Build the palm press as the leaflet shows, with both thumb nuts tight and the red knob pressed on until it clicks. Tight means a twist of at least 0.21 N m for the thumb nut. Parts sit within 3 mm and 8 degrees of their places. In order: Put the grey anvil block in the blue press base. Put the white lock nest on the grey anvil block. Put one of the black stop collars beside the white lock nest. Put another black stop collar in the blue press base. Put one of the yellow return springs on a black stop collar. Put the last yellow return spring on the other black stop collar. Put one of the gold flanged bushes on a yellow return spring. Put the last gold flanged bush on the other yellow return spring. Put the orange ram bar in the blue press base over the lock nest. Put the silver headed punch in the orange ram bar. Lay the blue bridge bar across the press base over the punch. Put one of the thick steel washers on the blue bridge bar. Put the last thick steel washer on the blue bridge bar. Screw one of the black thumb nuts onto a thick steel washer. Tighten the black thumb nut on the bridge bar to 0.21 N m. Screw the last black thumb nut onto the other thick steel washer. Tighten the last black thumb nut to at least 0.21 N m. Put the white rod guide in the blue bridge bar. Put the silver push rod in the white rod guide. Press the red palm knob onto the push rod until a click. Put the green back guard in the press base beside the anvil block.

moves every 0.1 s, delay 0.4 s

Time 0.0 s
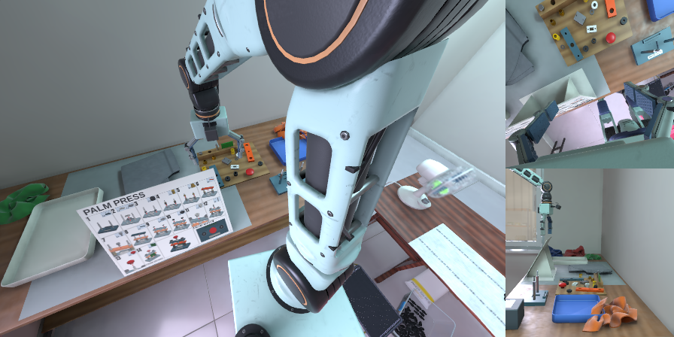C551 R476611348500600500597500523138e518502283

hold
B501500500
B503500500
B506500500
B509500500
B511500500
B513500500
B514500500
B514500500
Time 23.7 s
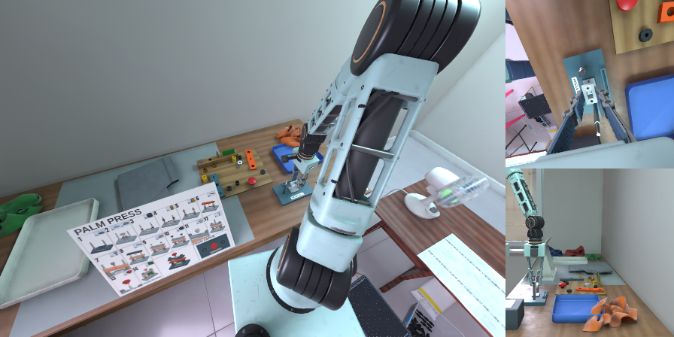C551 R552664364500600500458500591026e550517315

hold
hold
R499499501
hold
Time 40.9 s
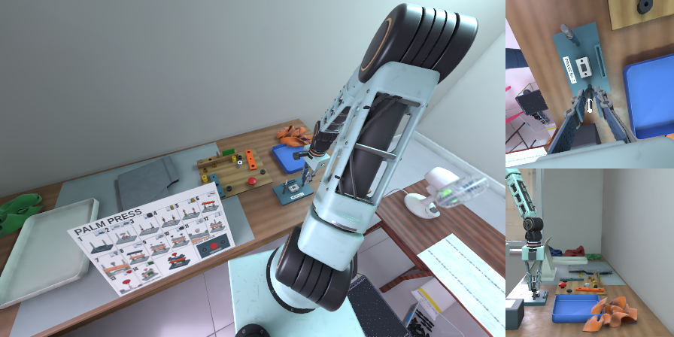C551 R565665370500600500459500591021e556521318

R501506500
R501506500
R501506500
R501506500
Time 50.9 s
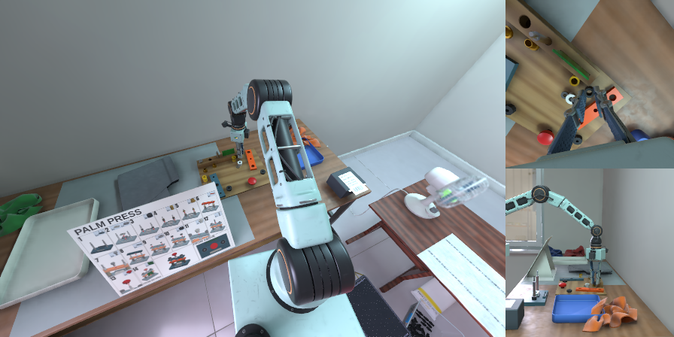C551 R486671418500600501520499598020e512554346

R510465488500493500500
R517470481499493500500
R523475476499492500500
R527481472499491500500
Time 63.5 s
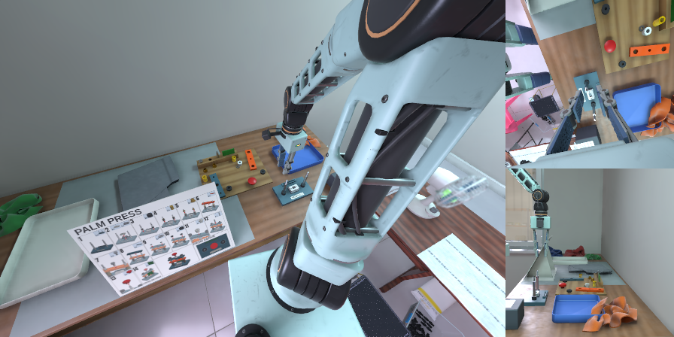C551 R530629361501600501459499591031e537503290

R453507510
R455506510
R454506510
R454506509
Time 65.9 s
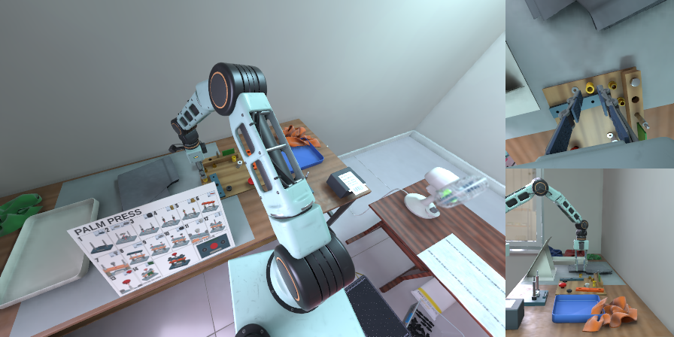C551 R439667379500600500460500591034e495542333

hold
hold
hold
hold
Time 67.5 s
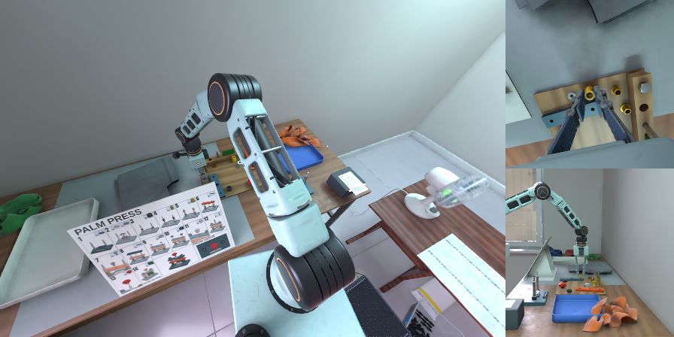C551 R439675379500600500460500591021e493547335

R500475500
R501471500
R504469500
R507468499
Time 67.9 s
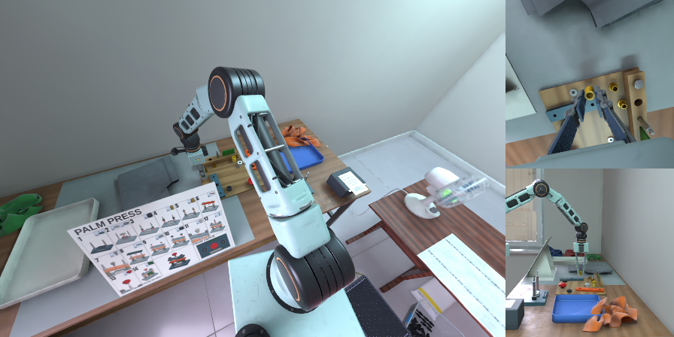C551 R439668379500600500460500591021e494544334

R512468499
R518469499
R526472498
R533476496
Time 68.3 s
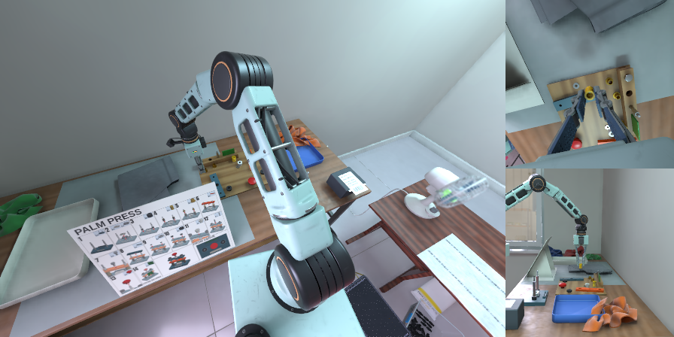C551 R441656379500600501460499591021e498537330

R538482496
R542487497
R544492497
R546494496
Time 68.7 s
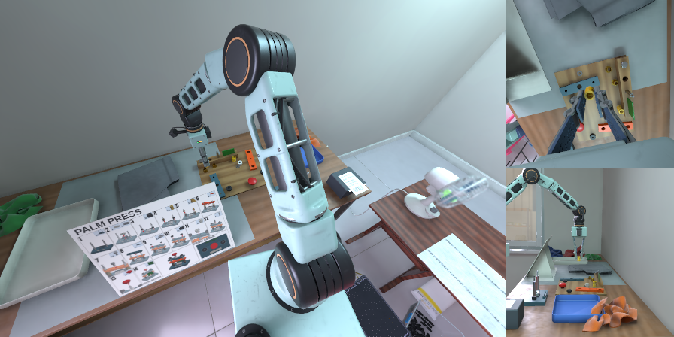C551 R450643378500600501460499591021e505528325

R548495496
R549495495
R549496495
R548496497
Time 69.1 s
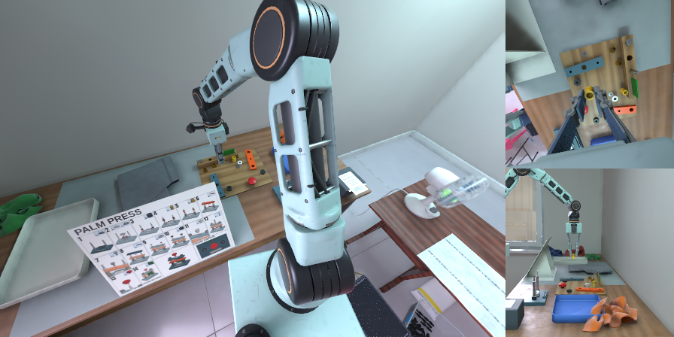C551 R468637377499600501460499591021e516519319

R549496498
R548496498
R547497497
R548497496
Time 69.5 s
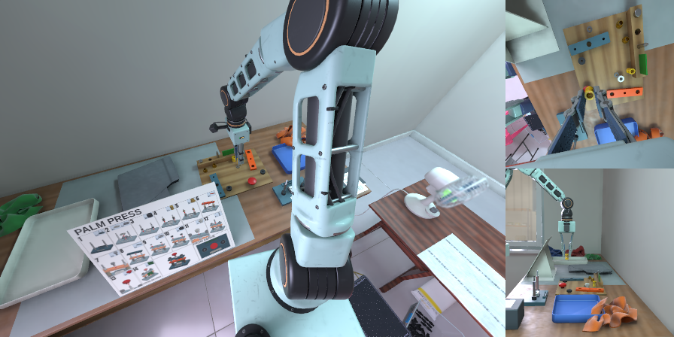C551 R490635375499600501460499591021e527513313

R547496496
R547495496
R546496496
R545497496
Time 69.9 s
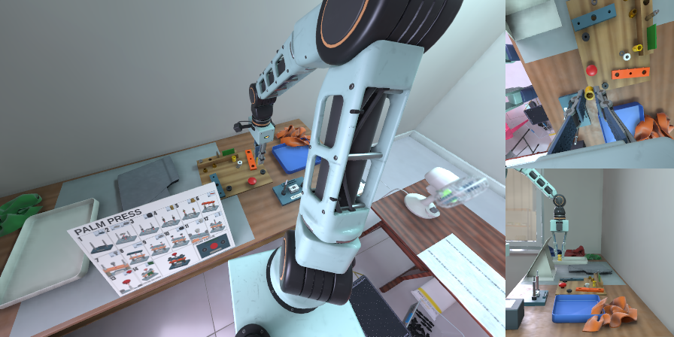C551 R511634374499600500459499591021e535510307

R543497496
R541496497
R540496497
R539496496
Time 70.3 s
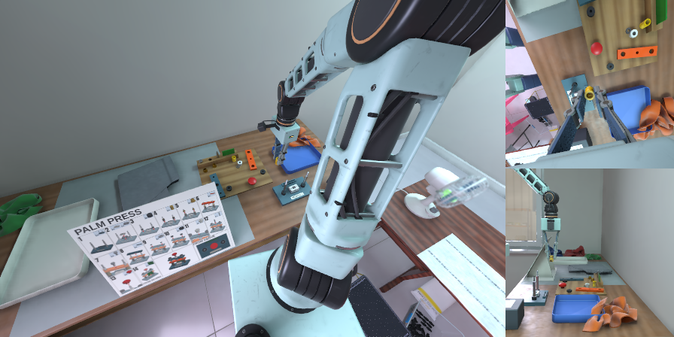C551 R529632373499600500460499591021e541508302

R537497496
R534499497500500499500
R528507498
R520515498
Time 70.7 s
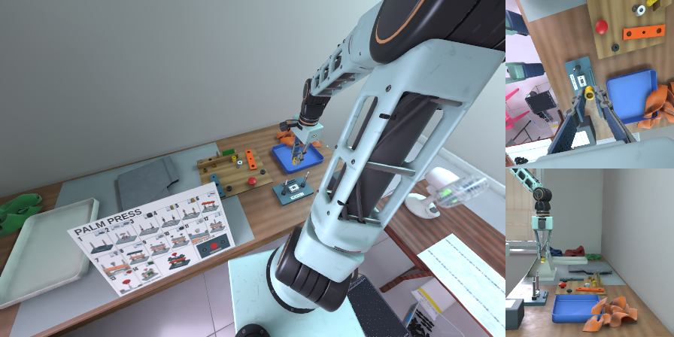C551 R549631371500600500460500591021e546507299

R511521499
R504523499
R500521499
R499516499
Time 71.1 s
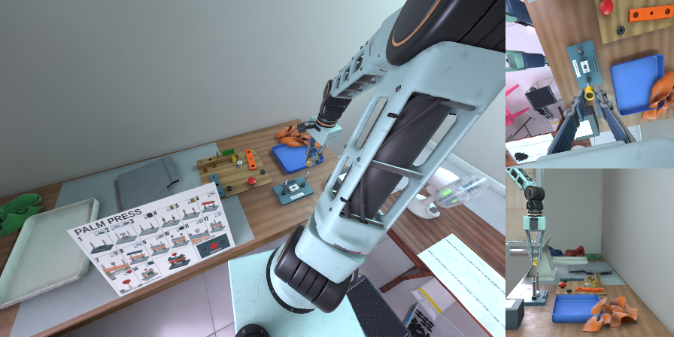C551 R563632370500600500459500591021e550508299

R499509500
hold
hold
hold
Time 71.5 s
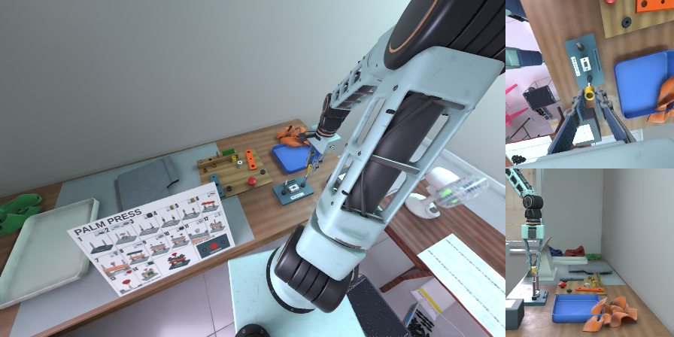C551 R565641370500600500459500591021e553511303

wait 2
R500502499
R500504499
R500506500
R500505500
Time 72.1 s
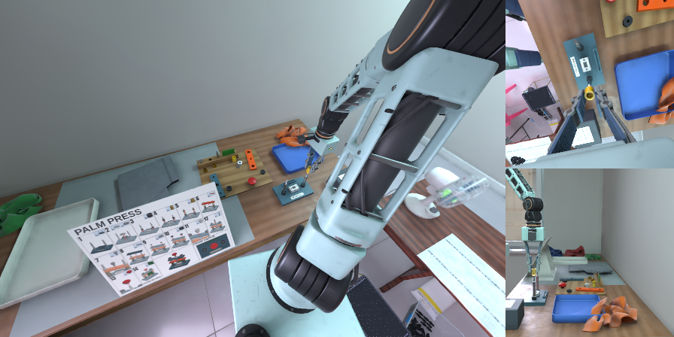C551 R565643370500600500459500591021e554512304

R500505500
R500506500
R500506500
R500505499
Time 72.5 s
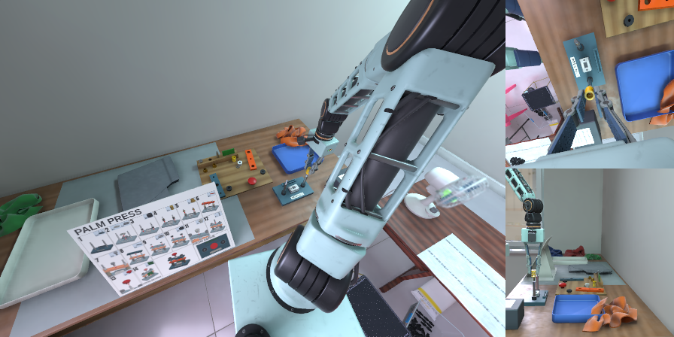C551 R565645370500600500459500591021e554512305

R500505500
R500506500
R501505501
R501503500
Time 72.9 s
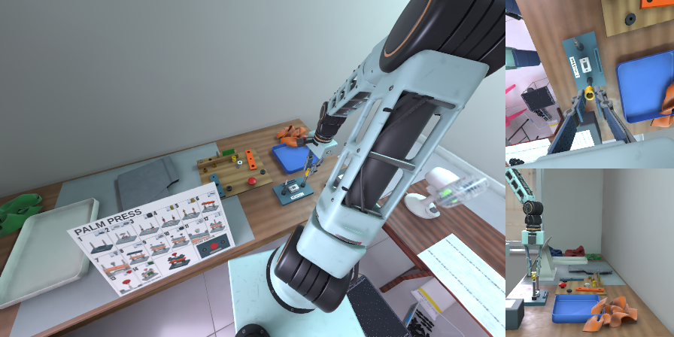C551 R565647370500600500459500591021e555513307

R500502500
R500502500
R500502500
R500502500
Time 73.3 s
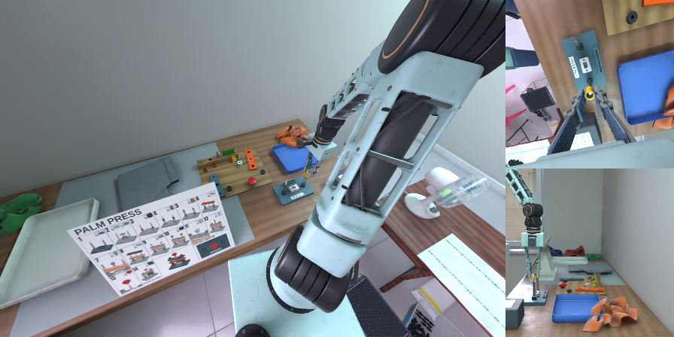C551 R565649370500600500459500591021e556514308

R499502500
hold
R500502500
hold
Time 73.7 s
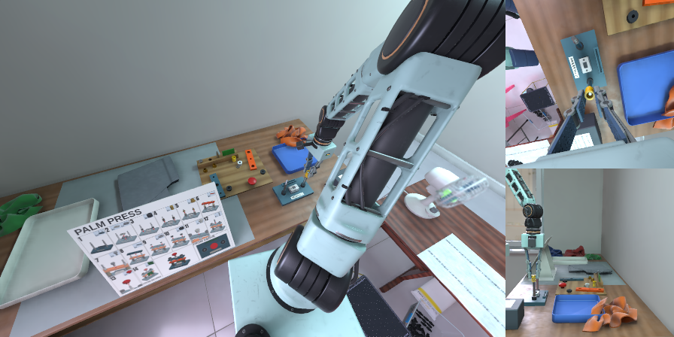C551 R565650370500600500459500591021e556515308

R500502500
R500502500
R500504500
R500505500
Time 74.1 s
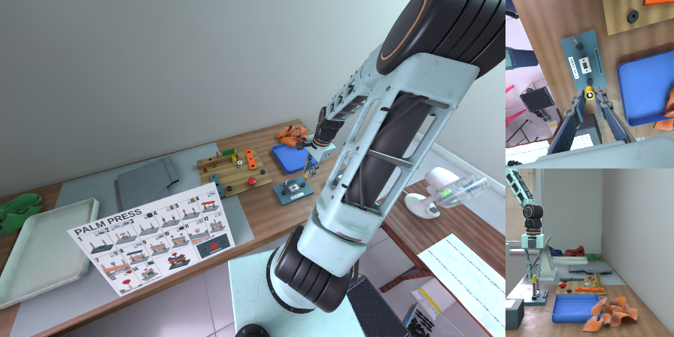C551 R565651370500600500459500591021e556515309

R500505500
R500505500
R500506499
R500506499
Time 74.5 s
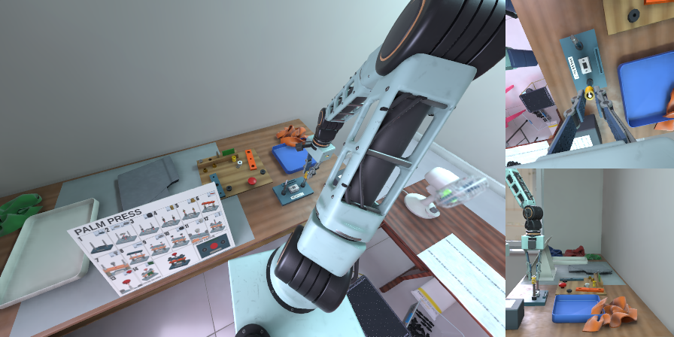C551 R565652370500600500459500591021e556515310

R500505500
R501505500
R501505500
R500506500
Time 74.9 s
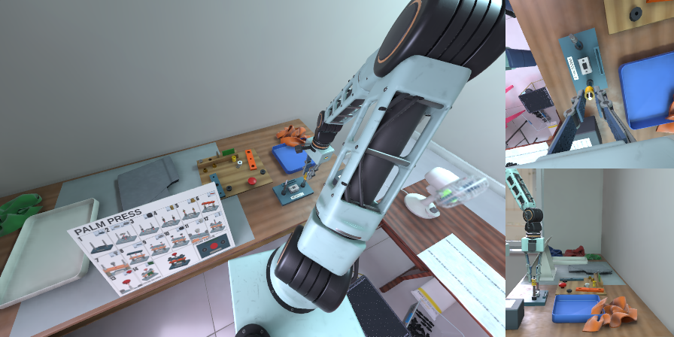C551 R565655370500600500459500591021e557517311

R500506500
R500506500
R500506500
R500506499
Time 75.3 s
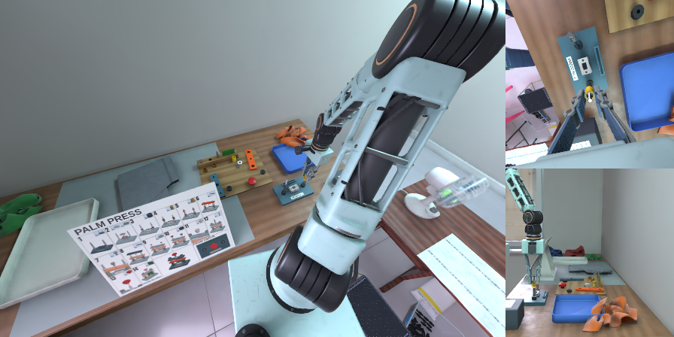C551 R565657370500600500459500591021e558518312

R500506499
R500505500
R500505500
R500506500
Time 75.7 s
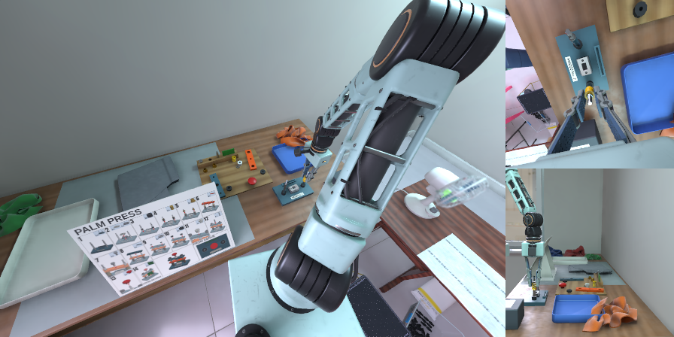C551 R565660370500600500459500591021e558519314

R500506500
R501506500
R500506500
R500506499
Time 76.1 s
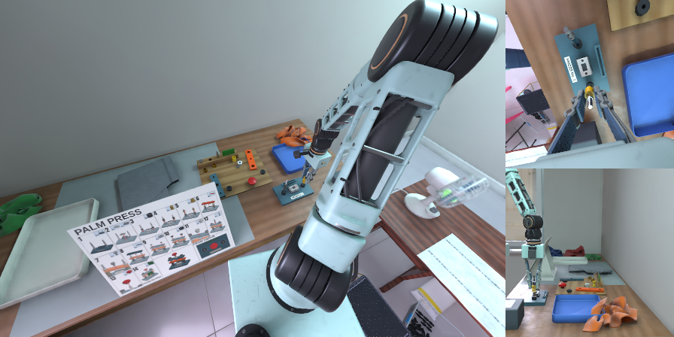C551 R565662370500600500459500591021e559520316

R500505500
R500504500
R500504500
R500503500
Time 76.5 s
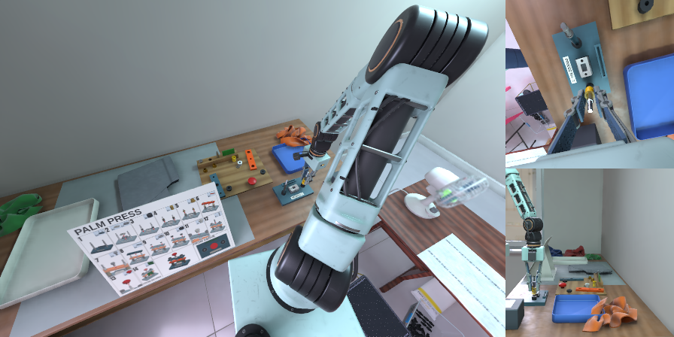C551 R565665370500600500459500591021e559522317

R500502500
R500502501
hold
R500501500
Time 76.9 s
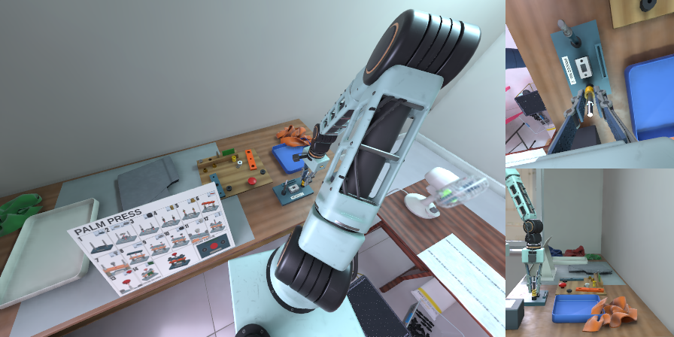C551 R565667370500600500459500591021e559523319

R500501500
R500502500
hold
R501502500
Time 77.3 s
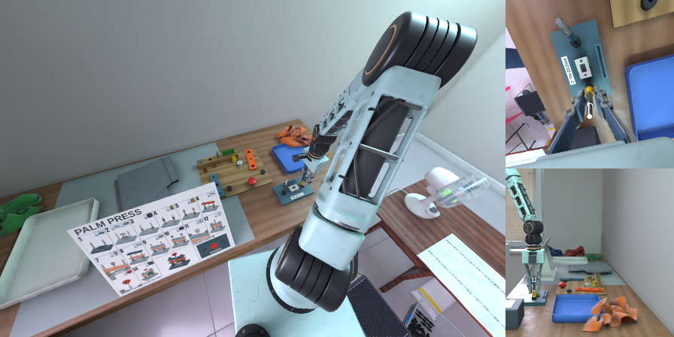C551 R565668370500600500459500591021e560523319

hold
R500500500
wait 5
R500500500500500500515
R500500500500500500510
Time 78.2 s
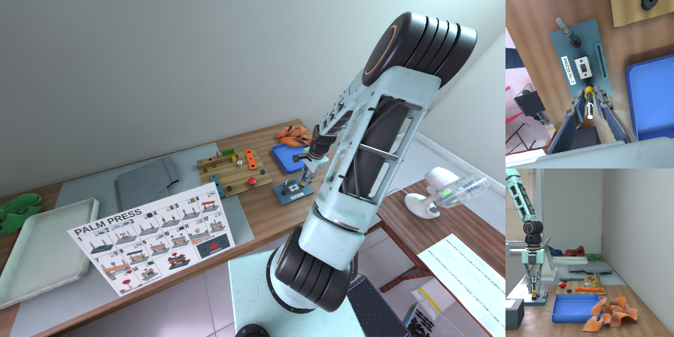C551 R565668370500600500459500591021e560524319

hold
hold
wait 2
R500497501
R500492501
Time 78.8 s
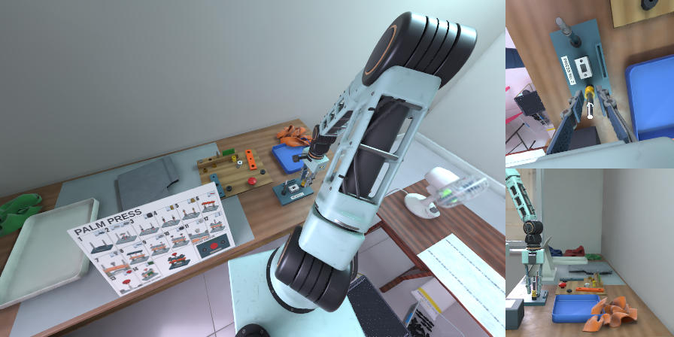C551 R565668370500600500459500591031e560524319

R500485501
R500479500
R500470500
R500463499
R500461499
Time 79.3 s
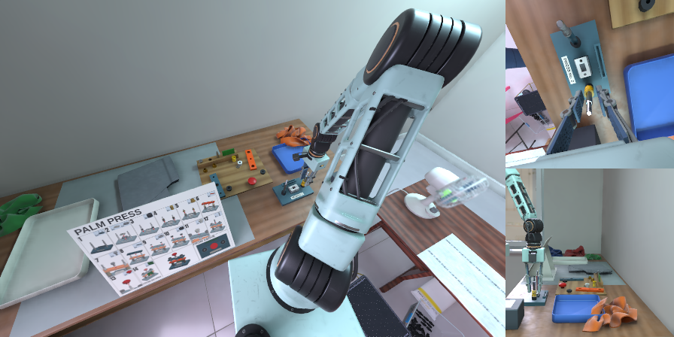C551 R565665370500600500459500591031e559523318

R498462500
R497462501
R495462502
R487466505499502500500
